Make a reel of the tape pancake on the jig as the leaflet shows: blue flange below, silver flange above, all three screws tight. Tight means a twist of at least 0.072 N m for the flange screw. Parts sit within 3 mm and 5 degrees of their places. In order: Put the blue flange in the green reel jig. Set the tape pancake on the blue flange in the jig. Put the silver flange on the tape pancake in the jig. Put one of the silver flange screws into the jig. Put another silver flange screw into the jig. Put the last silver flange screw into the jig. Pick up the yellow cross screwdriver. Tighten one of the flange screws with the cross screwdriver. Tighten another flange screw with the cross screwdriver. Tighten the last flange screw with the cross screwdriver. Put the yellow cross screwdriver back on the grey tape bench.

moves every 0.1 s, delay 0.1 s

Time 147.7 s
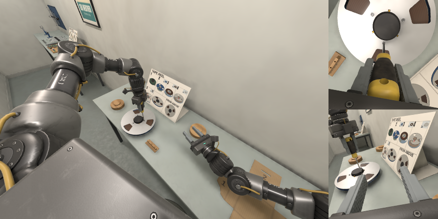C546 R533635342450509586587500550055e619608252 L461644391500600500532500595033e419546358 E530546

L500501499500533500500e496503499
L500501499500542500500
L498501499500543499500
L498501499500545499500e498500499
L499501499500544500500
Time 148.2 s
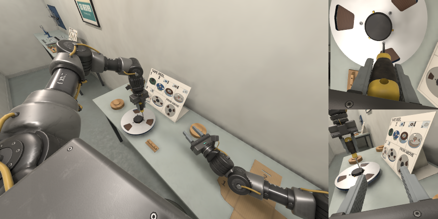C546 R533634342450509586587500550055e619607252 L461643391500600500577500564033e418545358 E530546

L499501500500544500500
L499501501499544500500e501501501
L500501501499544500500
L500501500500544500500
L499501500500544499500e497502499
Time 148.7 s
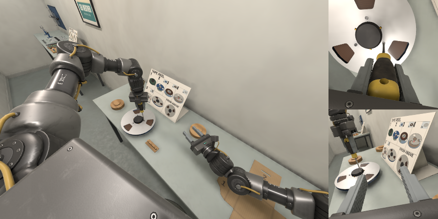C546 R533636342450509586587500550055e618608252 L461645391500600500600500491033e418546358 E530546

L499501500500544499500
L500501500500544500500e499502500
L500501500500544500500
L500501500500544500500e499503500
L499501502499544499500
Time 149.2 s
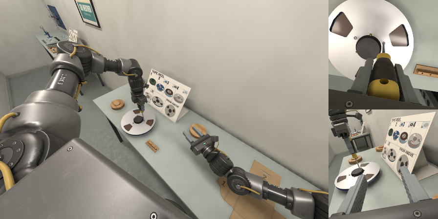C546 R533636342450509586587500550055e618608252 L460645391500600500563501422033e418546358 E530546

L501501502499544500500
L501501500500544500500e500501500
L501501500500545500500
L499501500500541499500
L499501501499526499500
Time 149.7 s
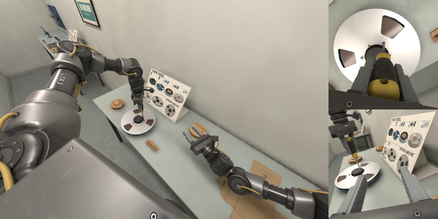C546 R533635342450509586587500550055e619608252 L460644392500600500488500401033e418545358 E530546

hold
L500501499500502500500
hold
hold
L500499501499499500500
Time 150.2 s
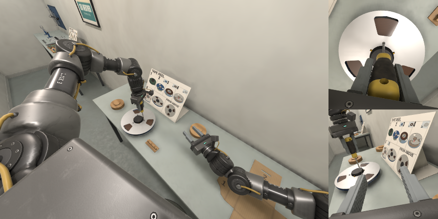C546 R533635342450509586587500550055e619607252 L460644392500600501465501406033e418544358 E530546

L500497501
L500496500
L500495499500496500500
R500499499 L500497499500478500500
L500498499500458500500
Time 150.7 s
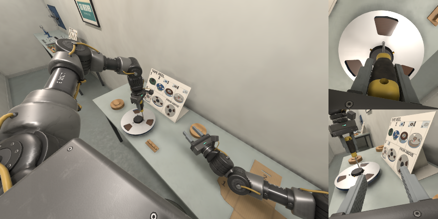C546 R533635342450509586587500550055e619607252 L460643392500600500467500405033e418544358 E530546

L499500499500448500500
L500500499500446500500
L500500498500446500500
L502499498500446501500
L501499498500446500500
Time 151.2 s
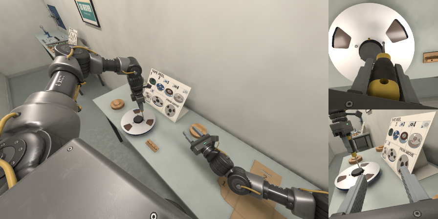C546 R533635342450509586587500550055e619607252 L460643391501600500552500414033e416548357 E530546

L501500499500445500500e498504500
L500500499500446500500
L500500501499446500500
L501500500499445500500e501499501
L501499499500446500500
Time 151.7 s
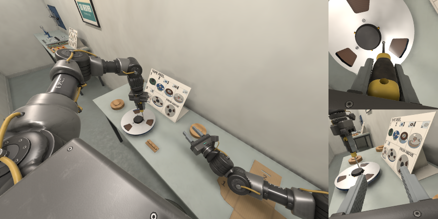C546 R533635342450509586587500550055e619608252 L461643391500600500600500495033e415552357 E530546

L501499500500446500500e501499499
Re499498499 L502499499500446500500e502498501
L502500499500445500500
Re501501500 L501500500500446500500e501502500
L500500502499446500500e502497501
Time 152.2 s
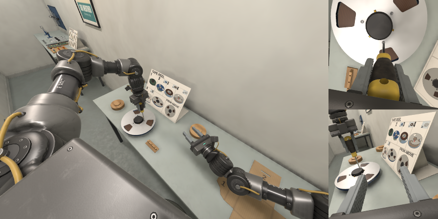C546 R533636342450509586587500550055e618608252 L461644391500600500560500580033e416552357 E530546

L501499501500446500500
L500499500500445500500e501502500
Re501501500 L500499500500445500500e501499500
L500500501500445500500
L499501501499446500500e500502500
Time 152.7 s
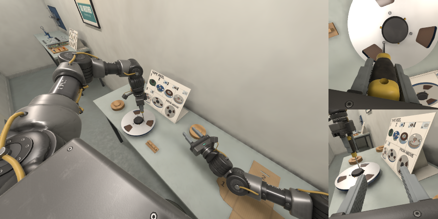C546 R533637342450508586587500550055e618609252 L461645391501600500467500594033e416553358 E530546

L500498502499445500500e501497501
L500499501500449500500
L500500500500468500500
L499502499500487500500
hold
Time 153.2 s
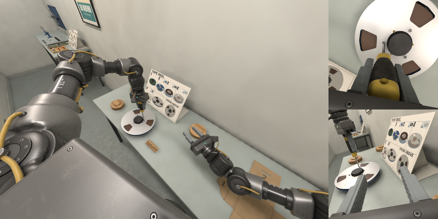C546 R533636342450509586587500550055e618608252 L461644392500600500407500536033e416552358 E530546

hold
hold
L500500499
L500501499500499500500
L500502499500498500500
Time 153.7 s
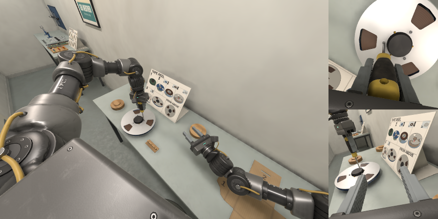C546 R533636342450509586587500550055e618608252 L461644392500600500406500534033e416553358 E530546

L500502500500498500500
hold
L500501499500499500500
L500501499
hold
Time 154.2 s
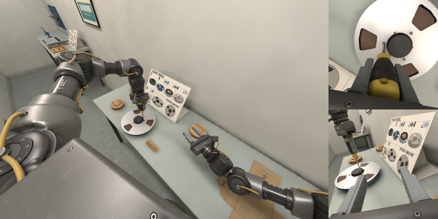C546 R533636342450509586587500550055e618608252 L461645392500600500405500531033e416553358 E530546

hold
L501501500499520500500
L501501498500540500500e502493501
Re501501501 L501501498500550500500
L501501498500551500500e502492501
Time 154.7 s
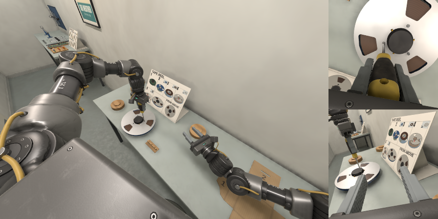C546 R533637342450509586587500550055e618609252 L461647391500600501422500563033e417554358 E530546

L501501499499550500500
L500501499499551500500
L500501499499551500500
L500501499499551500500e502492500
L500501498500551500500
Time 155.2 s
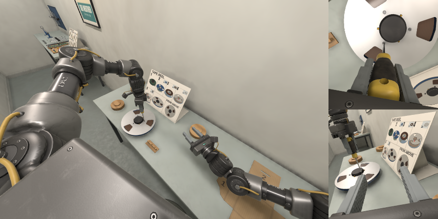C546 R533637342450509586587500550055e618608252 L461646391500600500503500600033e418550358 E530546

L500501498500550500500
L500501500499551500500
L499501500499551500500
L498501499500550499500e497503499
L498501499500550499500
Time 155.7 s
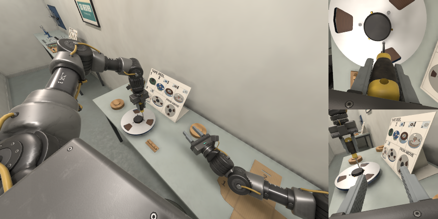C546 R533635342450509586587500550055e619607252 L461644391500600500581500559033e419544358 E530546

L499501499500551500500
L499501500500550500500e499503500
L499501500500551500500
L500501501499551500500
L500501501499550500500e500503501
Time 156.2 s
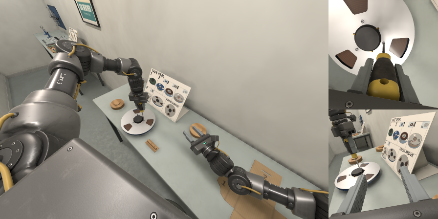C546 R533634342450509586587500550055e619607252 L460644391500600500596500472033e418545358 E530546

L500501500500550500500
L499501500500551499500
L499501501499551499500e498501499
L500501501499550500500
L501501501499550500500e500502500
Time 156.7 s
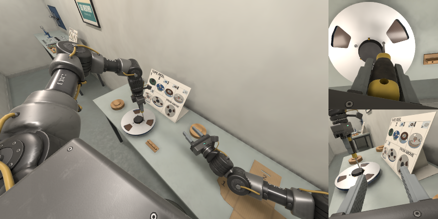C546 R533635342450509586587500550055e619607252 L460644392500600500537500407033e418545358 E530546

L501501500500551500500
L500501500500548499500
L500501501499531499500
L501501500499512500500
L501501500
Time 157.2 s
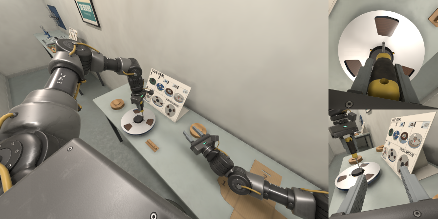C546 R533634342450509586587500550055e619607252 L460644392500600500466500406033e419544358 E530546

hold
hold
L500499499
L500497499
L500496500
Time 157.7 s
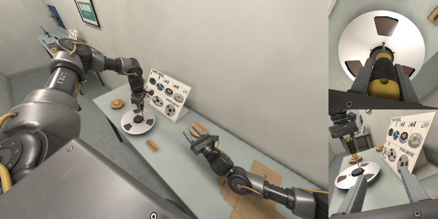C546 R533634342450509586587500550055e619607252 L460643392500600501465501406033e419544358 E530546

L501496500499496500500
L501497499500478500500
L500498499500458500500
L499499499500447500500
L499500499500445500500
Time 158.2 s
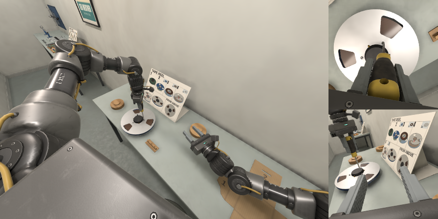C546 R533634342450509586587500550055e619607252 L460642391500600500505500400033e418545358 E530546

L499500499500445500500
L500500498500445500500
L501499499500446500500
L501500498500445500500
L501500499500446500500e499504500
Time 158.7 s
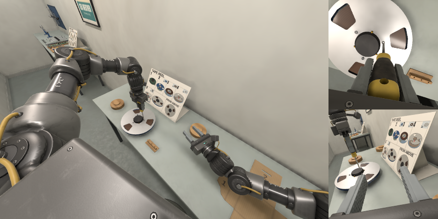C546 R533634342450509586587500550055e619607252 L460642391501600500586499449033e416549357 E530546

L500500498500445500500
L501499499500445500500
Re501501500 L501500499500445500500e503499501
L502499501499446500500
L502499502499445500500e504495501
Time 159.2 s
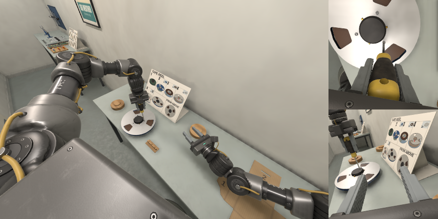C546 R533636342450509586587500550055e619608252 L461644391501600500590499544033e415553357 E530546

L501500500500445500500
Re501500500 L500499500500445500500e501499500
Re501500500 L500500499500445500500e502497501
L501499501500444500500
Re501500500 L501499501499445500500e502502501
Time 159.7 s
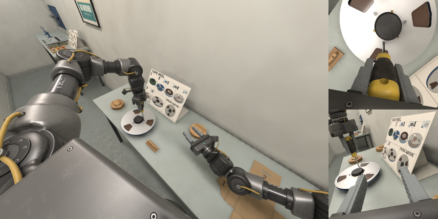C546 R533636342450509586587500550055e619608252 L461644391500600500513500599033e416551357 E530546

L500500501499445500500e502499500
L500500501500445500500
Re500500501 L499500501500446500500e500501500
L499500500500445500500e500498500
L500499500500449500500
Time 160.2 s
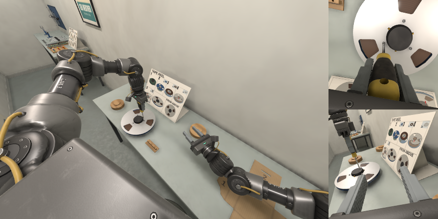C546 R533635342450509586587500550055e619607252 L461643392500600500424500565033e416552358 E530546

L500500500500467500500
hold
L500501500500498500500
L500502500
L500502499
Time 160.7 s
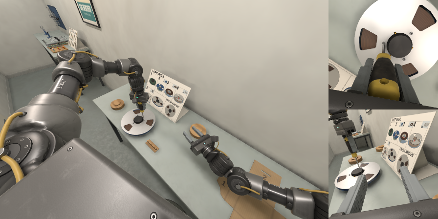C546 R533636342450509586587500550055e619608252 L461644392500600500405500531033e416552357 E530546

L500502499
L500502499
L500501500499504500500
L501501500499522500500
L501501499500542500500e502493501
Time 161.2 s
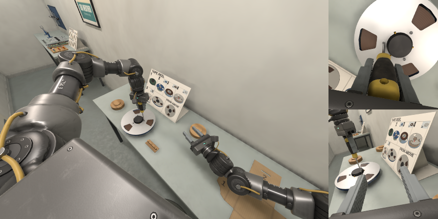C546 R533636342450509586587500550055e619608252 L461645392500600500407500536033e416553358 E530546

L501501498500553500500
L501501498500555500500
L500501498500555500500
L500501499499555500500
L500501500499555500500
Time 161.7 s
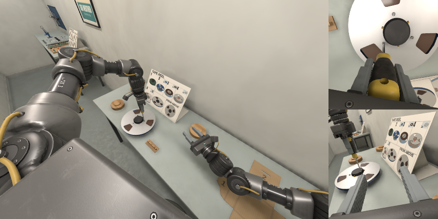C546 R533636342450509586587500550055e618608252 L461645391500600501474499597033e417550358 E530546

L500501498500554500500
L500501498500555500500e502492500
L499501498500555500500
L499501500499555500500
L499501500499554500500e500499500
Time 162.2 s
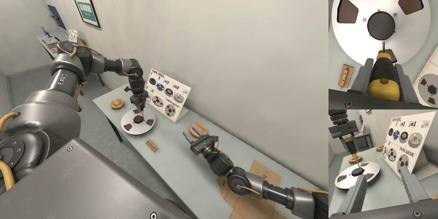C546 R533635342450509586587500550055e619607253 L461644391500600501566499575033e418546358 E530546

L499501499500555500500
L499501499500556500500e496503499
L499501499500555500500
L499501500500554500500
L498501501499555499500e499500500
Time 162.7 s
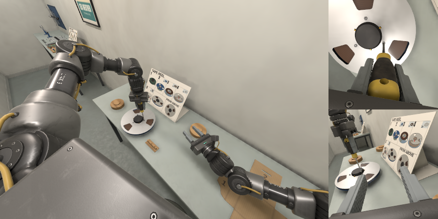C546 R533634342450509586587500550055e619607253 L461644391500600501599500486033e418545358 E530546

L500501501499556500500
L500501500500555500500e499504500
L500501500500554500500
L499501502499555499500
L499501502499555499500e501499500
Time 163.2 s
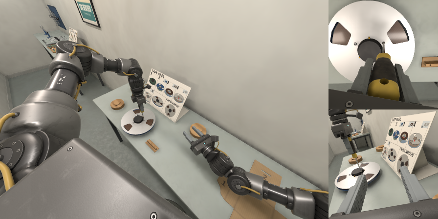C546 R533635342450509586587500550055e619607253 L460644391500600501543501410033e418546358 E530546

L501501500500555500500e499503500
L501501500500551500500
L501501499500533500500
L500501500499513499500
hold
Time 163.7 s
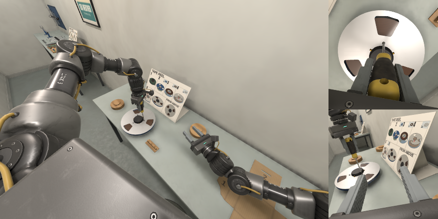C546 R533635342450509586587500550055e619607252 L460644392500600501466501406033e418545358 E530546

hold
L500499500
L500497500
L500496500
L500495499500496500500
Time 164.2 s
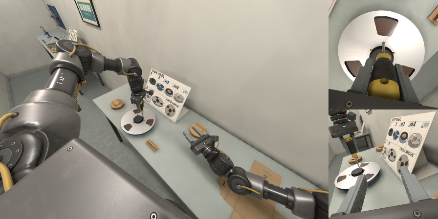C546 R533635342450509586587500550055e619607252 L460644392501600500465500406033e418545358 E530546

L500497499500478500500
L501498499500458501500
L501500499500447501500
L500500499500445500500
L500500499500445500500
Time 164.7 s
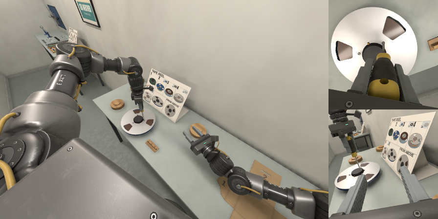C546 R533635342450509586587500550055e619607252 L461643391500600500524500403033e417547358 E530546

L500500498500445500500
L500500498500445500500e498504499
L501500499500445500500
L501499499500446500500
L501499499500445500500
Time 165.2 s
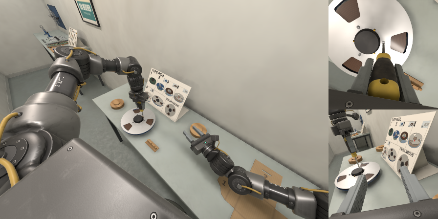C546 R533634342450509586587500550055e619607253 L461642391501600500594499467033e416549357 E530546

L500500499500445500500e502499501
L501500499500445500500
L502499499500445500500
Re501501500 L501501500499445500500e502499501
L501499502499445500500
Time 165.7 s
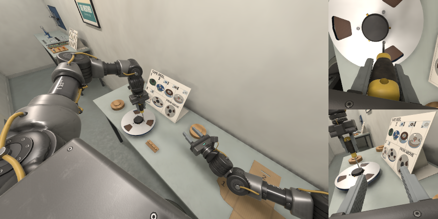C546 R533636342450509586587500550055e618608252 L461645391501600500579499561033e415554357 E530546

Re501500500 L501499501500445500500e502499501
Re501500500 L500499500500445500500e502498500
L500499500500445500500
Re501500500 L501499500500445500500e502502501
L500500501499446500500e502498500
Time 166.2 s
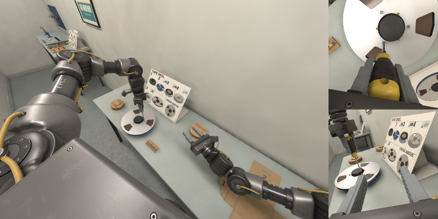C546 R533636342450509586587500550055e619607252 L461644391500600500492500600033e416552358 E530546

L501499501500446500500
L500499501500445500500e499502500
L500499501500445500500e501498500
L499500501499449500500
L500501500500467500500
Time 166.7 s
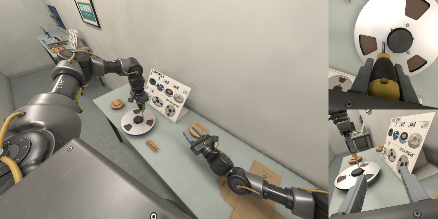C546 R533635342450509586587500550055e619607252 L461644392500600500413500549033e416552358 E530546

L500501500500487500500
L500501500
L500501499
L500502499
L500502499
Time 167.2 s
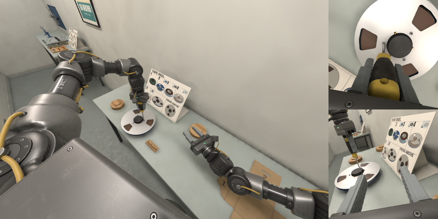C546 R533635342450509586587500550055e619607252 L461644392500600500405500531033e416553358 E530546

L500502500
L500501499500503500500
L501501499500522500500
L501501498500542500500e503493500
L501501499499553500500
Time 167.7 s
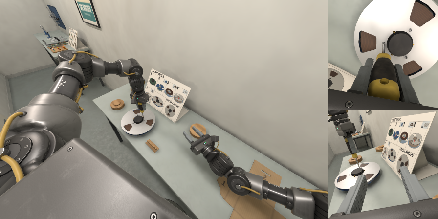C546 R533635342450509586587500550055e619607253 L461645392500600501413500549033e416553358 E530546

L501501499499555500500
L501501499499555500500
L500501498500555500500
L500501498500555500500
L500501499499555500500
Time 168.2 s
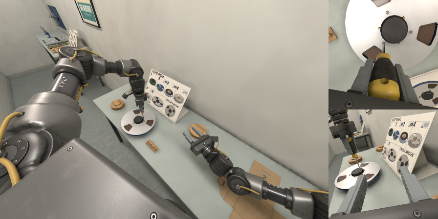C546 R533636342450509586587500550055e618608252 L461645391500600501493499600033e418550358 E530546

L500501499499555500500
L500501499499554500500e502491500
L498501498500555499500
L498501499500555499500e498499499
L500501500499555500500
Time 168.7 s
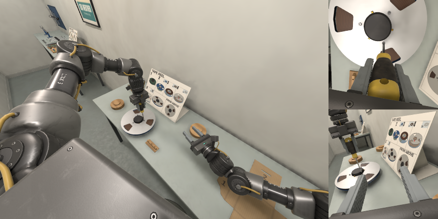C546 R533635342450509586587500550055e619607253 L461644391500600501580499560033e418545358 E530546

L499501501499555500500e500503500
L500501500500554500500
L500501500500555500500e497502500
L500501500500555500500
L499501500500554499500
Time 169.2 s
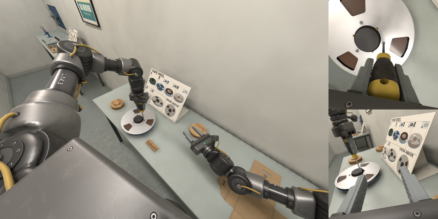C546 R533635342450509586587500550055e619608253 L461645391499600500594501466033e418546358 E530546

L499501500500555499500e497502499
L499501502499555499500
L500501501499555500500
L501501500500555500500e500500500
L501501500500555500500e498505500
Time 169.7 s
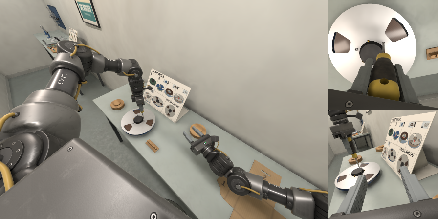C546 R533635342450509586587500550055e619607252 L460645391500600500523500403033e419545358 E530546

L500501501499551499500
L500501501499533499500
hold
L501501499500502500500
hold
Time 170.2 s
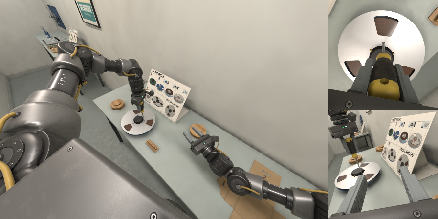C546 R533636342450509586587500550055e619607253 L460645392500600500466500406033e419546358 E530546

hold
L501499500
L501497500
L501496500
L500495500499496499500
